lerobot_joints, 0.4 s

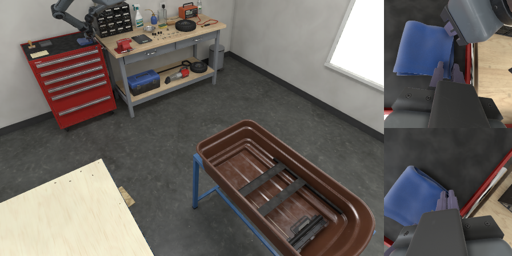R joints 42 16 -74 61 -32 -40 70, 570 -61 995, 41 11 -91, 45 -89 10, 6. L joints 54 16 -119 80 4 -42 98, 470 -20 995, 59 -32 -74, -42 -91 5, 22. Torso joints 753. Base. Camera -1779 1496 2049, 40 -62 -68, -84 -55 0
{"right_j1.pos": 42.5, "right_j2.pos": 15.6, "right_j3.pos": -73.5, "right_j4.pos": 60.6, "right_j5.pos": -31.7, "right_j6.pos": -40.1, "right_j7.pos": 69.9, "right_grip.pos": 6, "left_j1.pos": 54.0, "left_j2.pos": 16.4, "left_j3.pos": -119.1, "left_j4.pos": 79.9, "left_j5.pos": 4.4, "left_j6.pos": -42.0, "left_j7.pos": 98.2, "left_grip.pos": 24, "t1.pos": 752.8, "forward.pos": 0.0, "left.pos": 0.0, "turn_left.pos": 0.0}

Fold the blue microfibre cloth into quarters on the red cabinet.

{"right_j1.pos": 42.2, "right_j2.pos": 15.2, "right_j3.pos": -73.7, "right_j4.pos": 60.9, "right_j5.pos": -31.4, "right_j6.pos": -40.7, "right_j7.pos": 70.1, "right_grip.pos": 1, "left_j1.pos": 54.2, "left_j2.pos": 17.3, "left_j3.pos": -119.2, "left_j4.pos": 80.1, "left_j5.pos": 4.6, "left_j6.pos": -41.2, "left_j7.pos": 97.9, "left_grip.pos": 0, "t1.pos": 752.8, "forward.pos": 0.1, "left.pos": 0.0, "turn_left.pos": 0.0}
